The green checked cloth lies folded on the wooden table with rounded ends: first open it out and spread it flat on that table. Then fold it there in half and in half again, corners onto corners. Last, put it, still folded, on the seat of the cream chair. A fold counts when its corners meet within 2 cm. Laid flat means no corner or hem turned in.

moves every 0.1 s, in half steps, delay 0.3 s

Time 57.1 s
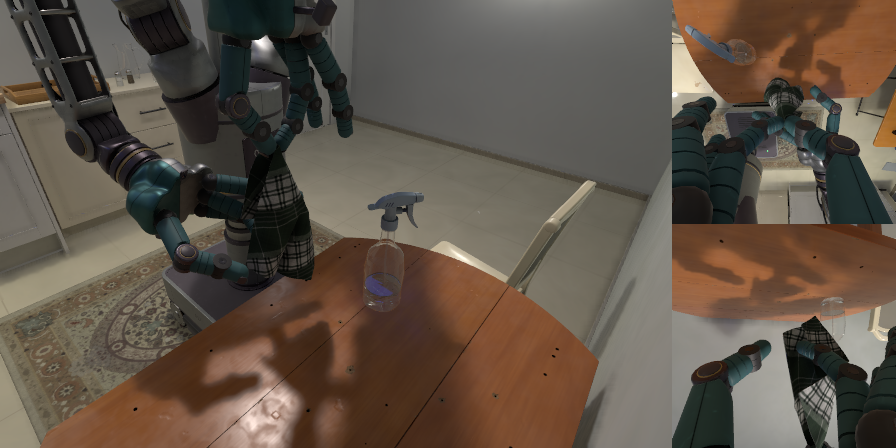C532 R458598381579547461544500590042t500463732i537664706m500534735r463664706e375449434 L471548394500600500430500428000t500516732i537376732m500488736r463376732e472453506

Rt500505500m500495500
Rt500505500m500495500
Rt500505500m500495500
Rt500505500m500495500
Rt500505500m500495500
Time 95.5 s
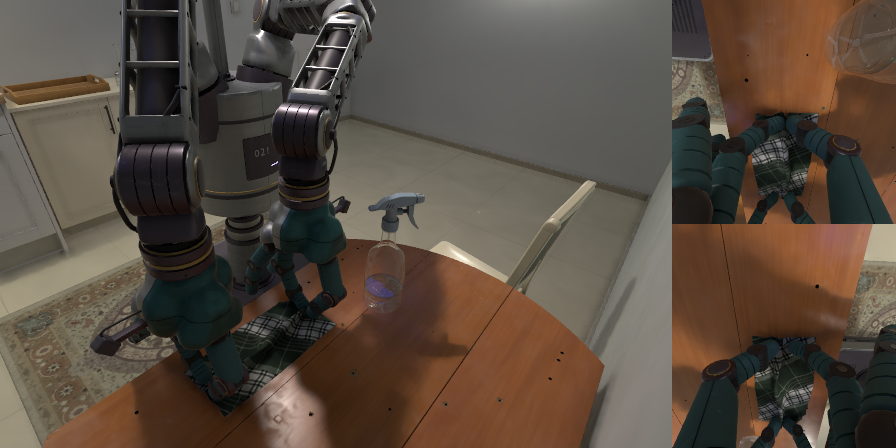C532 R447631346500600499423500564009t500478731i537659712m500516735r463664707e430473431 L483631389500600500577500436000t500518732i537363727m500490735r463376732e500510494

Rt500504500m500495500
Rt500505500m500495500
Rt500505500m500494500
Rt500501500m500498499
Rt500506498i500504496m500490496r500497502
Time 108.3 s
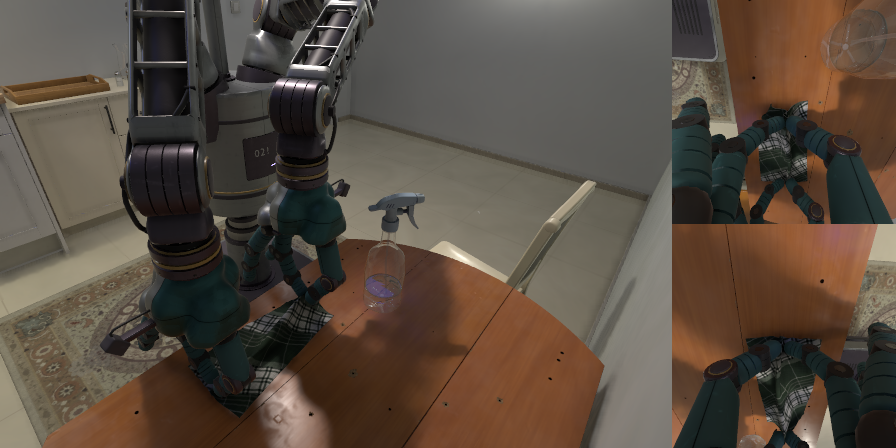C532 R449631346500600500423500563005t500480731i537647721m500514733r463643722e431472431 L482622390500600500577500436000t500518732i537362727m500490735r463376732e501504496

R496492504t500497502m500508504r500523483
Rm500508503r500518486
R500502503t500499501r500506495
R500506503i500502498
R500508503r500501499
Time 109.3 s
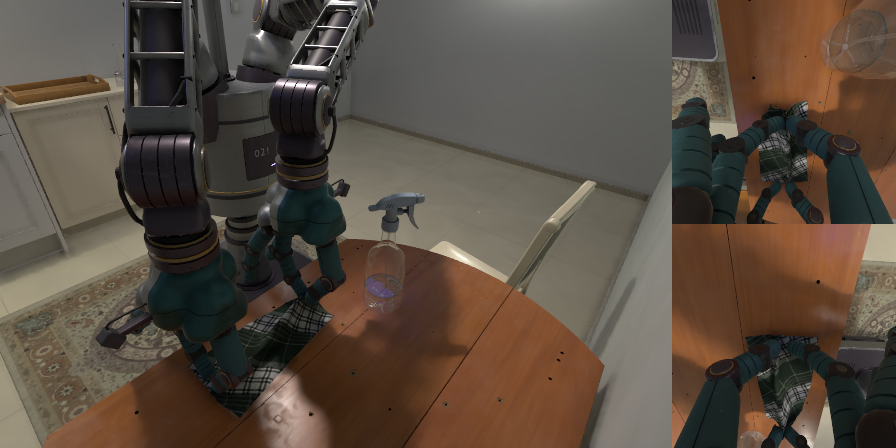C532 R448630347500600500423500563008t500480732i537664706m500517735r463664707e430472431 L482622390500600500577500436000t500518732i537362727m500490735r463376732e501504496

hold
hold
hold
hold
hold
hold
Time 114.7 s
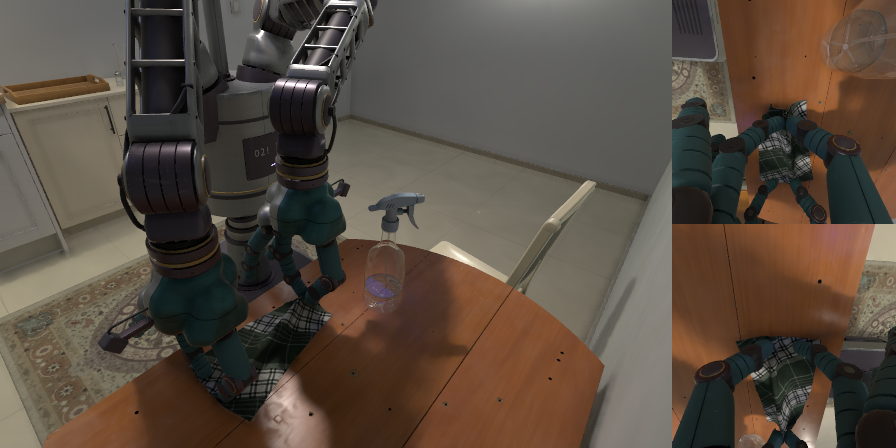C532 R448631347500600500423500563055t500453732i537664706m500536734r463664706e431472431 L482622390500600500577500436000t500518732i537362727m500490735r463376732e501504496

Rt500506499i500496503m500491498r500497503
Rt500516499i500490508m500484496r500491507
Rt500520498i500490508m500482495r500490508
Rt500498501i500504496m500509502r500504497
Rt500497502
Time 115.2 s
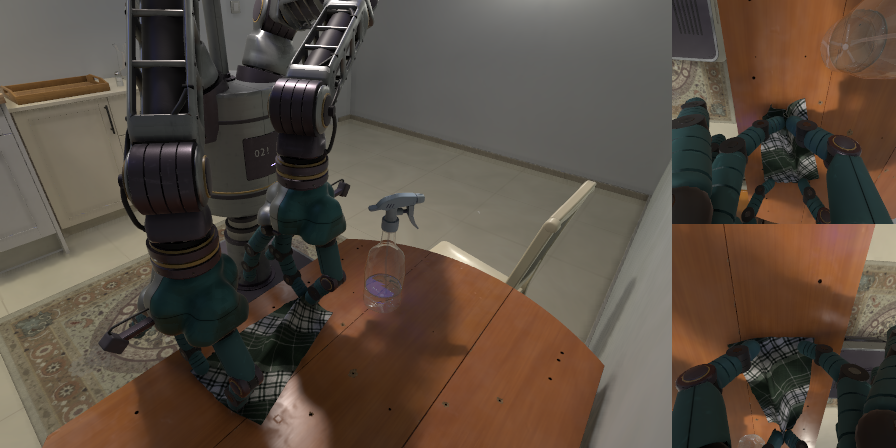C532 R448631347500600500423500563047t500453731i537658712m500528732r463658711e431473431 L482622390500600500577500436000t500518732i537362727m500490735r463376732e501504496

Rt500497502i500508494m500509504
Rt500505501m500505501
Rm500503500
Rt500505500
hold
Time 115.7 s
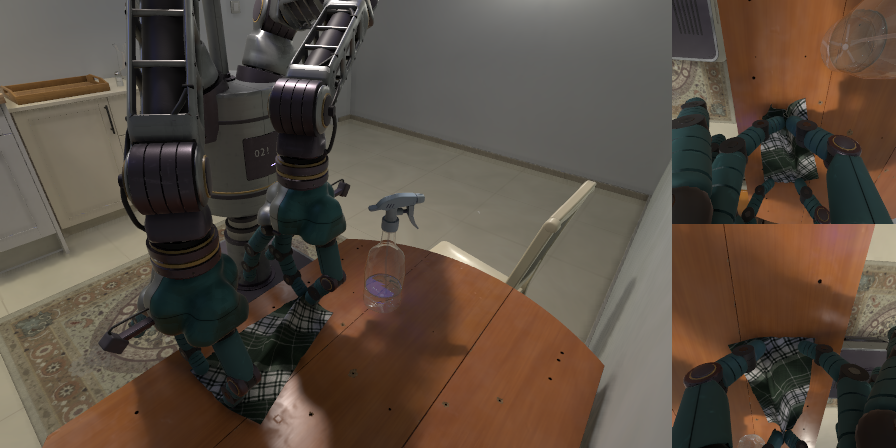C532 R448631347500600500423500563054t500454732i537665706m500537735r463665706e431473431 L482622390500600500577500436000t500518732i537362727m500490735r463376732e501504496

Rt500502500
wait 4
R500492503
R501480504t500499500
R508470511501500499500
R517468520503502497500
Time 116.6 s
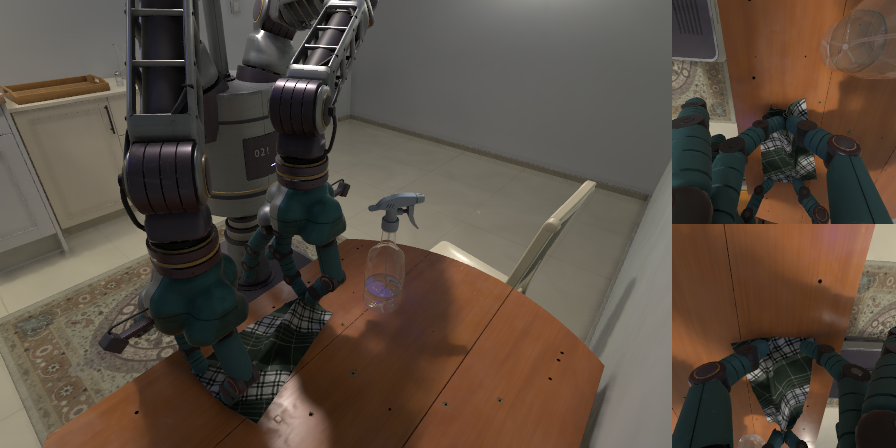C532 R448631347500600500423500563053t500459732i537664707m500540735r463665706e431472431 L482622390500600500577500436000t500518732i537362727m500490735r463376732e501504496

R525476531506502494500t500499500
R532484539509502494500
R531490537509500494500
R529492533509500494500
R517496523
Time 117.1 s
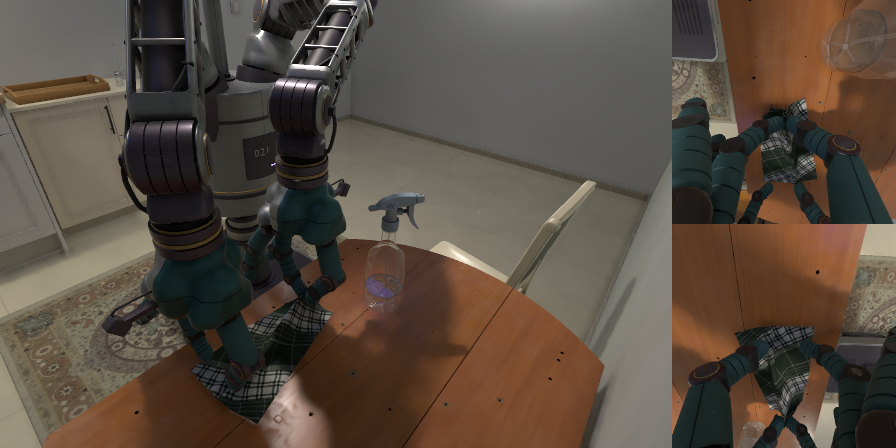C532 R452625351503600502423501564054t500458732i537664707m500540735r463665706e430467434 L482622390500600500577500436000t500518732i537362727m500490735r463376732e501504496

R507498513503500497500
hold
hold
hold
hold
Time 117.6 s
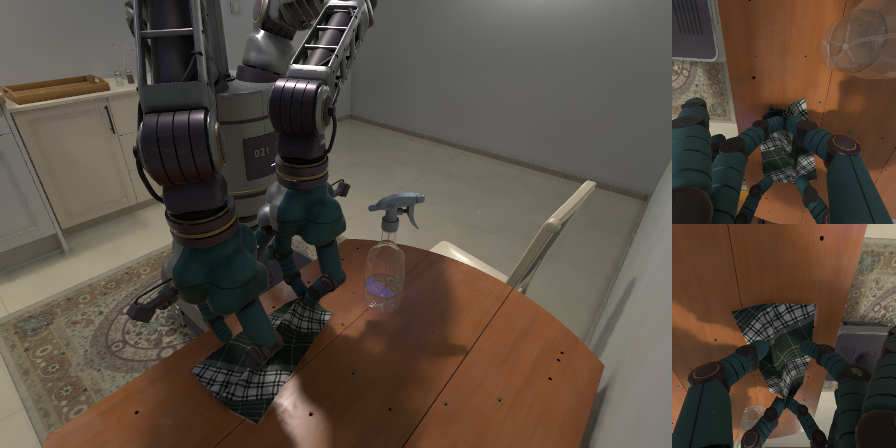C532 R457623357506600506424500564054t500458732i537664707m500540735r463665706e430465434 L482622390500600500577500436000t500518732i537362727m500490735r463376732e501504496

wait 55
R500500500t500501500m500499500
R499500493500500503500t500506500m500494500
R497500486500500506500t500512500m500488500
R496500479500502508500t500507500m500493500
R495500477498502510500t500504499i500499501m500495499r500498501
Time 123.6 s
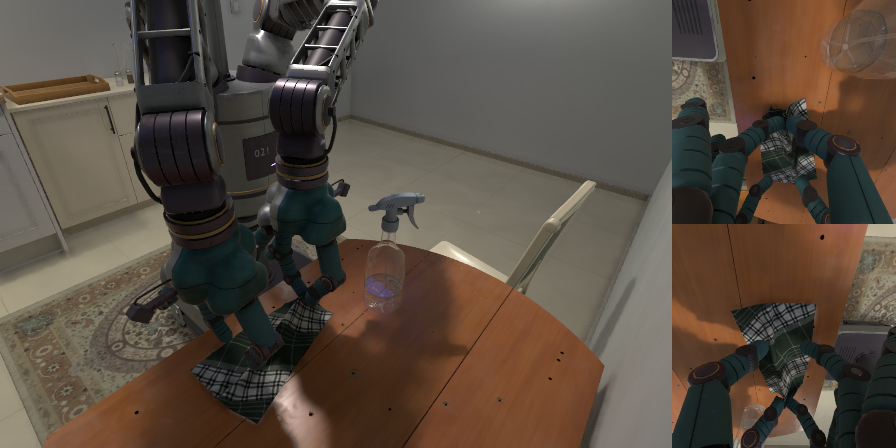C532 R457623356505600506423500564051t500459732i537664707m500538735r463665706e430466434 L482622390500600500577500436000t500518732i537362727m500490735r463376732e501504496

R495500474498502510500t500502500i500499500m500498500r500499500
R496500476498500510500t500502499m500497499
R495502474498500510500t500507498i500497502m500491497r500495504
R496508482497500508500t500501500i500505495m500499500r500501499
R497518489t500501500i500507494m500499500r500501500
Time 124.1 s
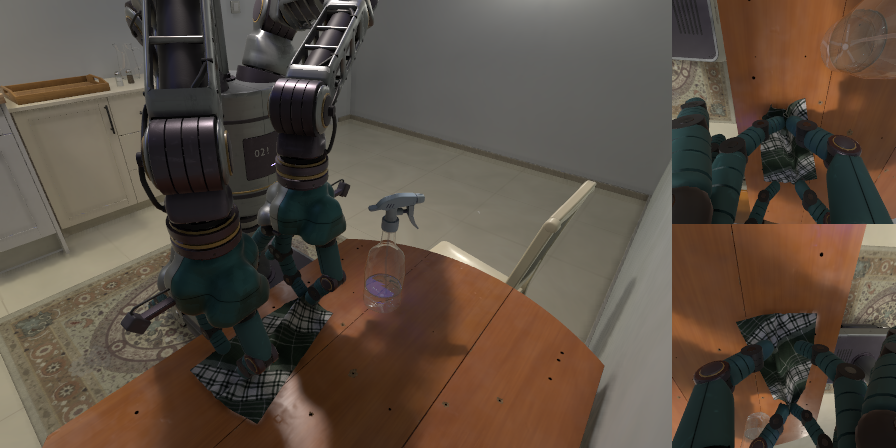C532 R456623350498600507425494565034t500467732i537661709m500530734r463662708e434473433 L482622390500600500577500436000t500518732i537362727m500490735r463376732e501504496

R499524499t500504499i500504496m500493499r500496504
R497526500t500499501i500507494m500501501r500501499
R500524503t500504499i500503497m500495499r500497502
R500520503t500499501i500506494m500505502r500504496
R500512503i500504496
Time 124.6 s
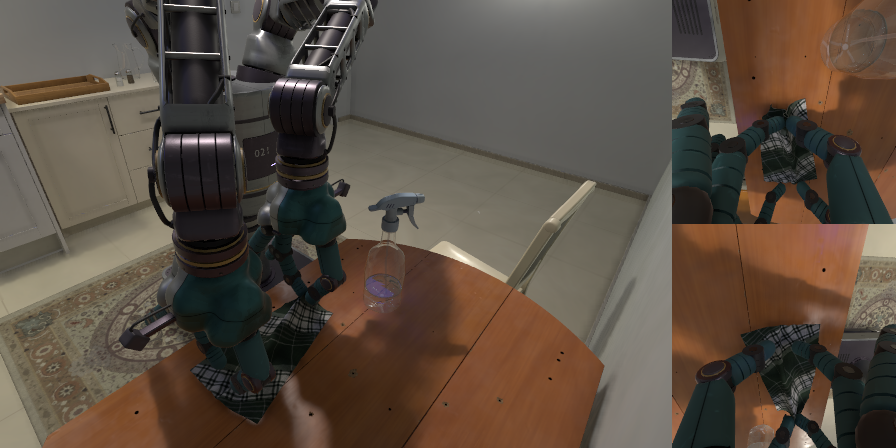C532 R455627346494600506425491565023t500472731i537657713m500522733r463660710e437479431 L482622390500600500577500436000t500518732i537362727m500490735r463376732e501504496

R500506503
R500502503
hold
hold
Rt500498501
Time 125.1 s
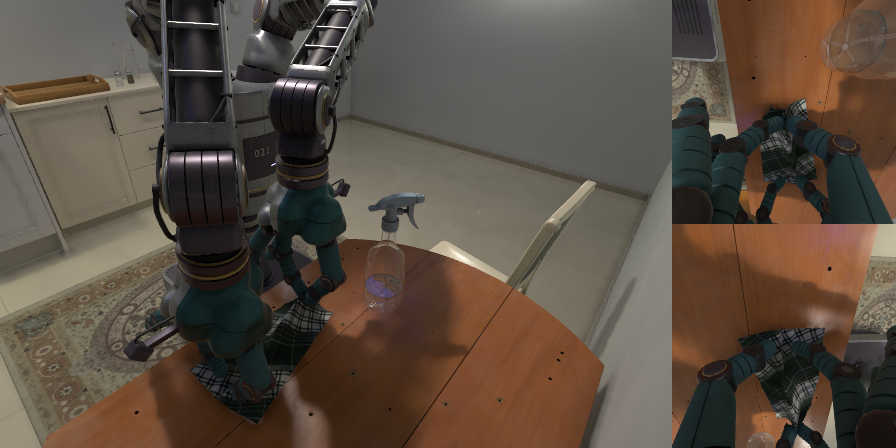C532 R455631346494600506425492565027t500472731i537664707m500527735r463663707e437481431 L482622390500600500577500436000t500518732i537362727m500490735r463376732e501504496

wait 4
Rt500497502
hold
hold
hold
Rt500497501
hold
R496502507 L499500504
R490504513t500496501 L496502507
R478504524 L488504517e508500506
R468504536 L478506529e514492509
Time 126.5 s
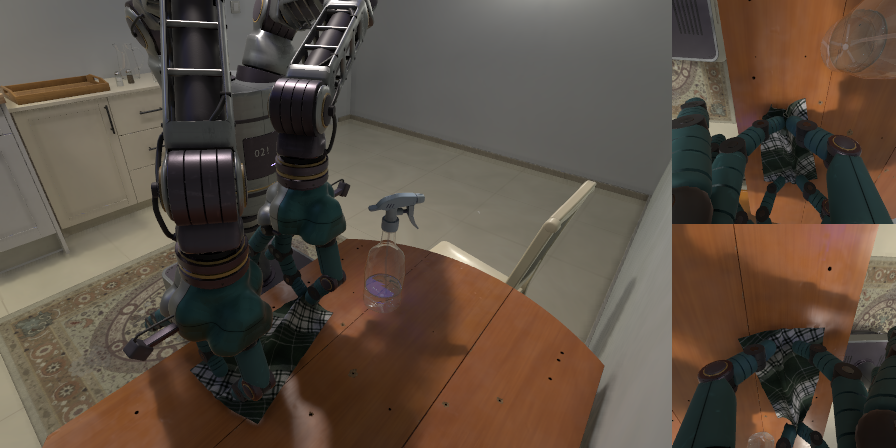C532 R455630347494600506425492566028t500471732i537664707m500527735r463664707e437480431 L482622390500600500577500436000t500518732i537362727m500490735r463376732e501504496

R461504543t500499500 L471508536e517488512
R460504545t500501500 L470508538500502500500
R461504543 L470510538
R461504543 L470508538
R460502545t500501500 L470508538
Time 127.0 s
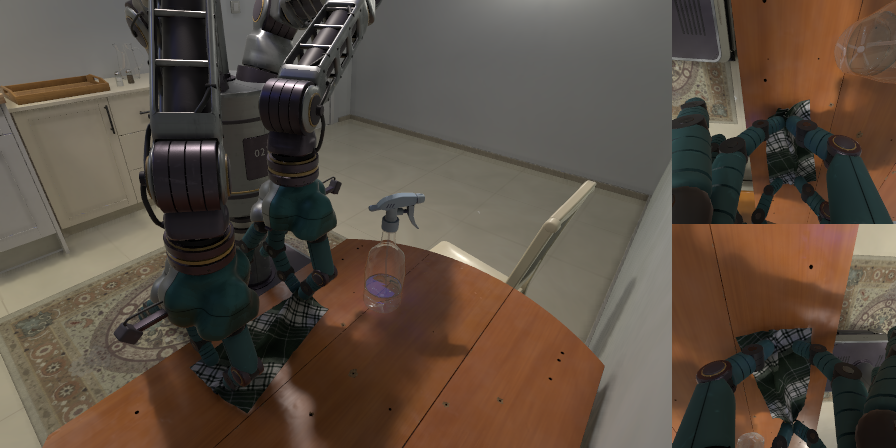C532 R448630354495600505425493566030t500468733i537664707m500527735r463664707e435472433 L477624396501600499577499436000t500518732i537362727m500490735r463376732e505500498

R460502545t500502499 L470508538501502501500
R460502545 L470508538
R461502543 L470510538501502501500
R464502541t500501500 L473508535501502501500
R470502535 L476506529
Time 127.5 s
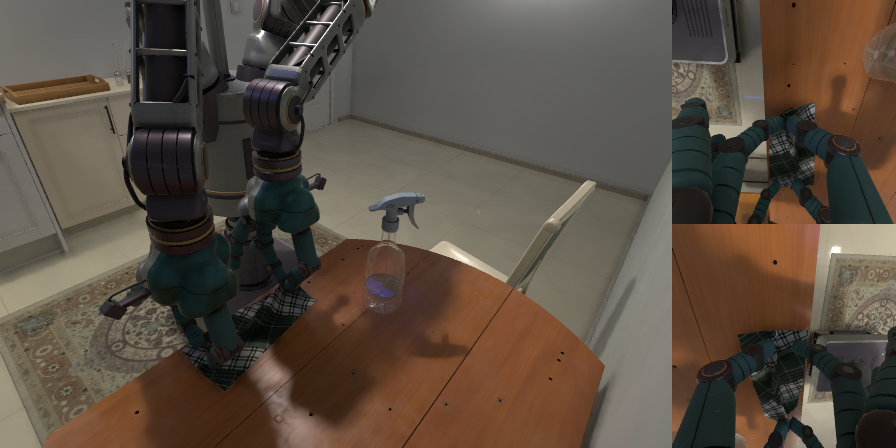C532 R439631364495600505425493566029t500470732i537664707m500527735r463664707e431464436 L470626405501600499576499435000t500518732i537362727m500490735r463376732e507495501

R480500525e492496500 L484504521
Re497502497 L490504513
R499502504 L499502504
hold
hold
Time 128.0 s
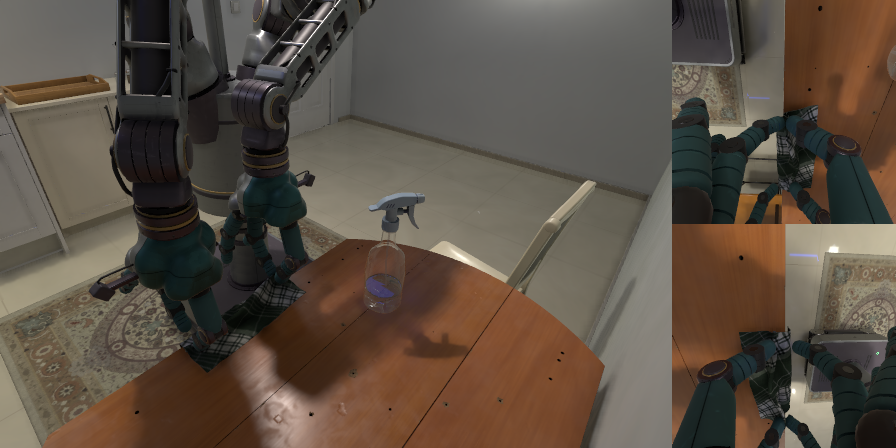C532 R432631371494600505425492566028t500471732i537664707m500527735r463664707e428459437 L465628411501600500576499434000t500518732i537362727m500490735r463376732e508493502

hold
hold
Rt500495501m500503500
R503500500t500488501m500509500
R504500499t500481500m500514500 L500500503
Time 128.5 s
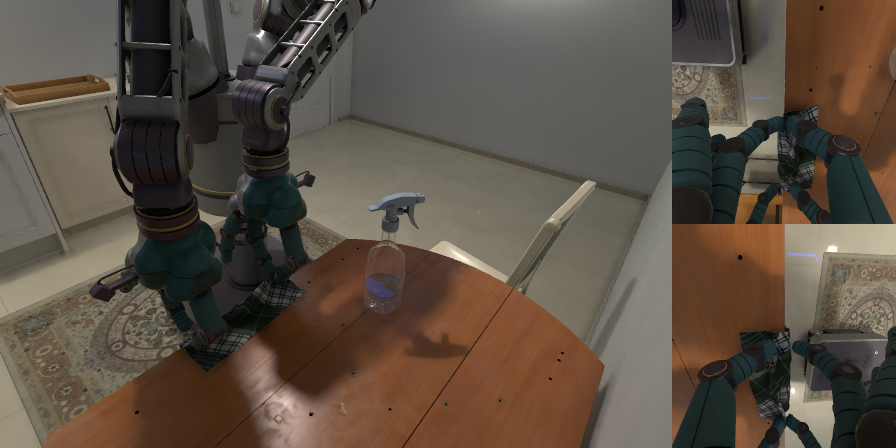C532 R432631370494600506425492566027t500471732i537664707m500527735r463664707e428460437 L465628411500600500576500434000t500518732i537362727m500490735r463376732e508493501

R506502497t500477500m500514500
R504502499t500481500m500509500
R506502497t500485500
R506502497
R506502497t500495500
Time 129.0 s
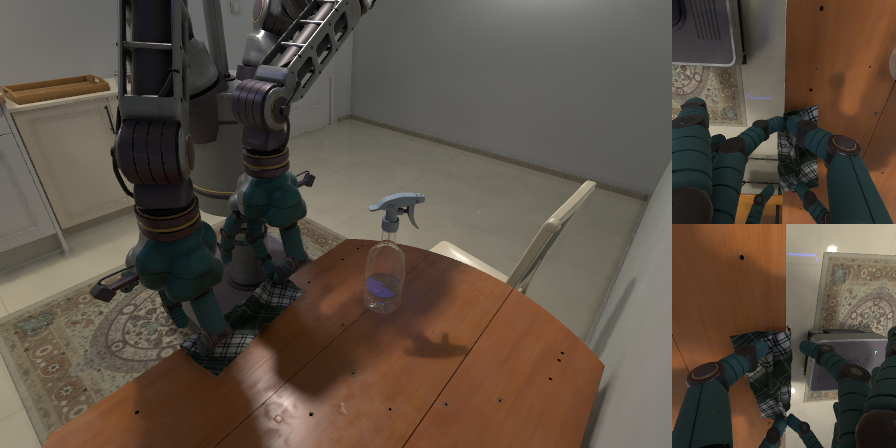C532 R433630370494600506425492566062t500452731i537664707m500543735r463664707e428460437 L465628411500600500576500434000t500518732i537362727m500490735r463376732e508493501

R506502497t500498501
R506502497t500500501
R504500499t500502501
R504500499t500503501
Rt500504501
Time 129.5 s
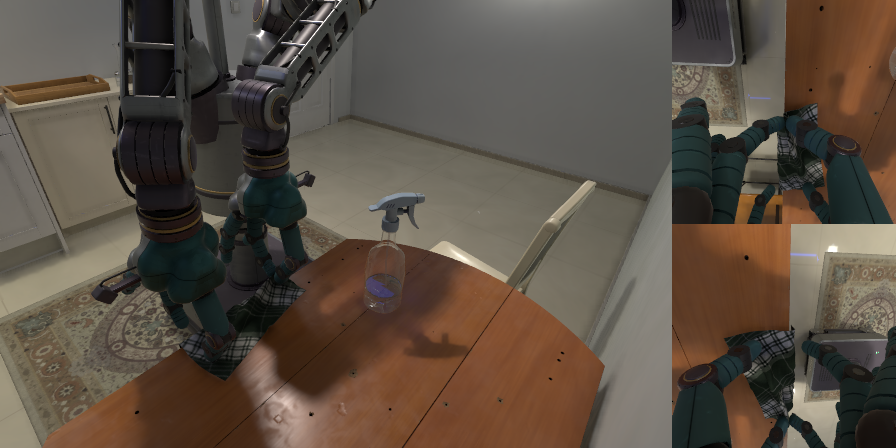C532 R434630369494600506425492566069t500446731i537664707m500544735r463664707e429461437 L465628411500600500576500434000t500518732i537362727m500490735r463376732e508493501

R501502501t500504501
Rt500504501
hold
Rt500503500
hold
Rt500502500
